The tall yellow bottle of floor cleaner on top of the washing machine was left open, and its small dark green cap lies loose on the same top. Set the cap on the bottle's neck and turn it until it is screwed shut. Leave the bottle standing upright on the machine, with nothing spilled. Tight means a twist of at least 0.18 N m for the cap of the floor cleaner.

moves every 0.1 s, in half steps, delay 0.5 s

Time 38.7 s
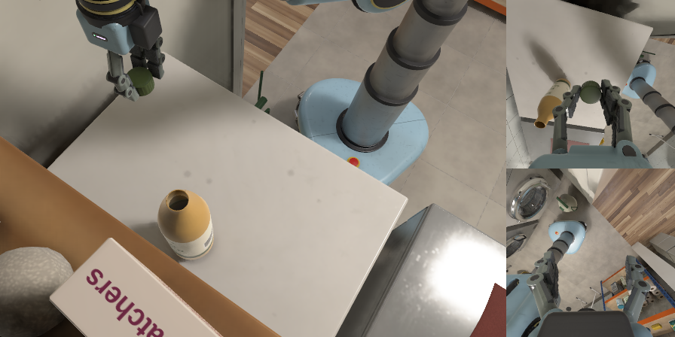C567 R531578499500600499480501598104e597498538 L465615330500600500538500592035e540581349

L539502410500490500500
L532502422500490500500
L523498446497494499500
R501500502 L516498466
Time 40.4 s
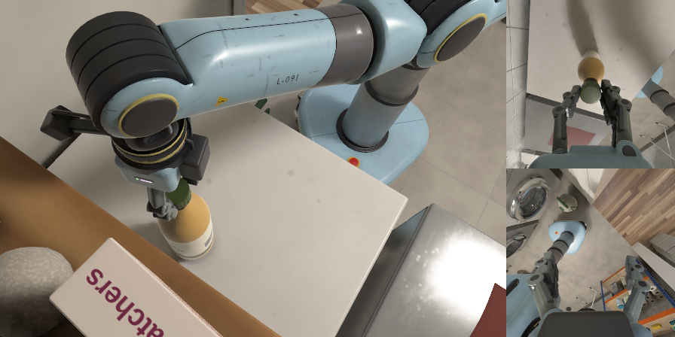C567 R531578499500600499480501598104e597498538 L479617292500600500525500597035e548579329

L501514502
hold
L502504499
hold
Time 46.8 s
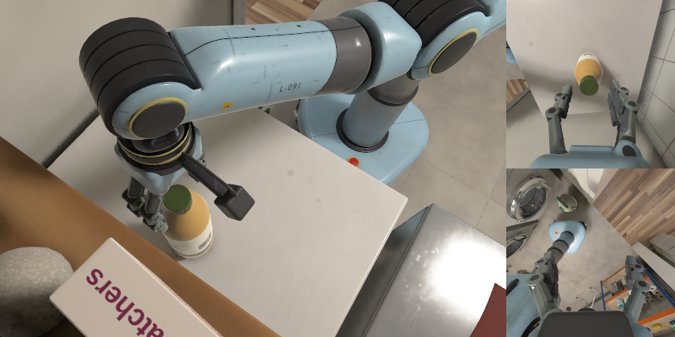C567 R531578499500600499480501598104e597498538 L479616292495600497436494424062e549586328

L506454503486500528500
L506466503488502520500
L504478503493502513500
L503490501497500506500
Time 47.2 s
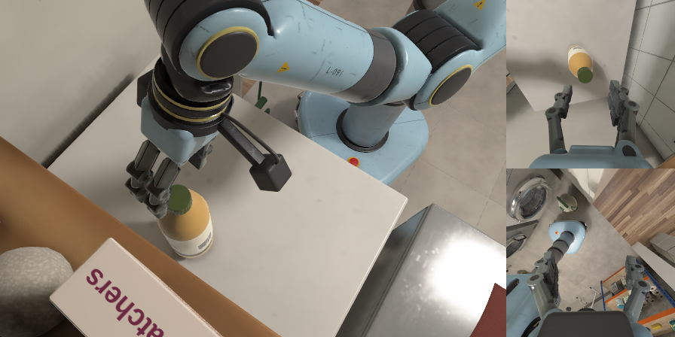C567 R531578499500600499480501598104e597498538 L481605293473595485439471426062e555599326

hold
hold
hold
hold
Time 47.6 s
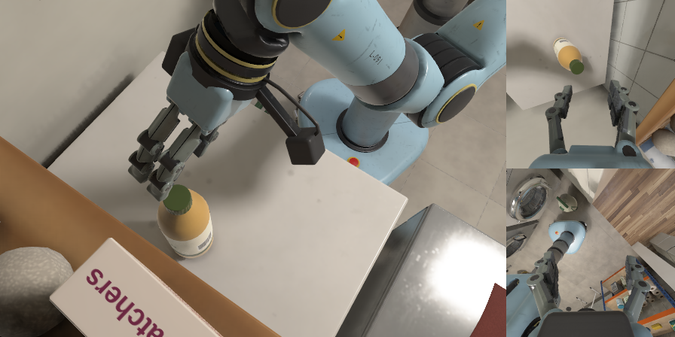C567 R531578499500600499480501598104e597498538 L482597293459588477445456429062e559604324

hold
hold
hold
hold
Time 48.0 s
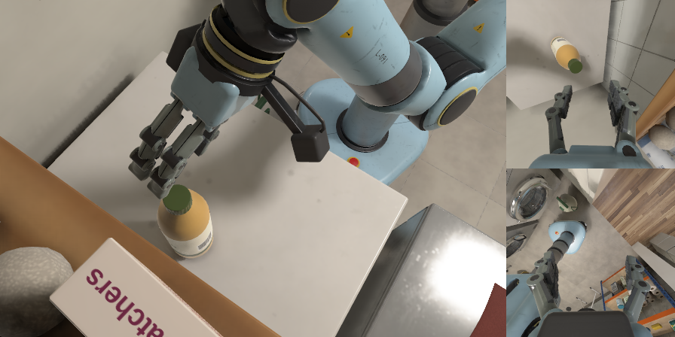C567 R531578499500600499480501598104e597498538 L482597293458588477445455429062e559605324

hold
hold
hold
hold
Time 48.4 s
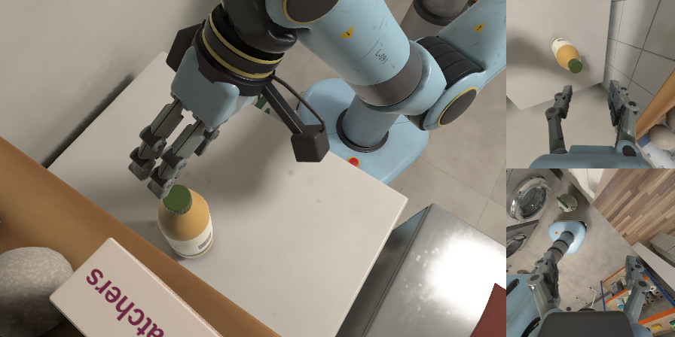C567 R531578499500600499480501598104e597498538 L482597293458588477445455429062e559605324

hold
hold
hold
hold
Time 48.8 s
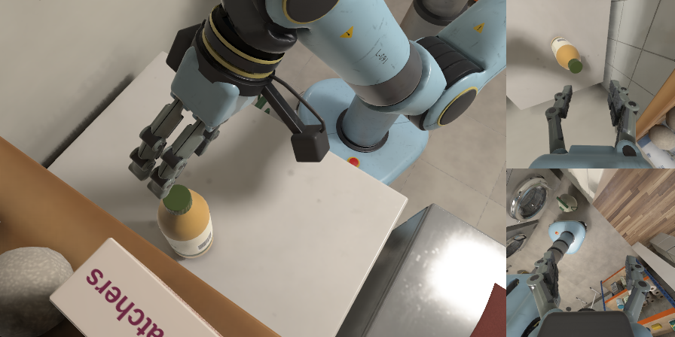C567 R531578499500600499480501598104e597498538 L482597293458588477445455429062e559605324

done
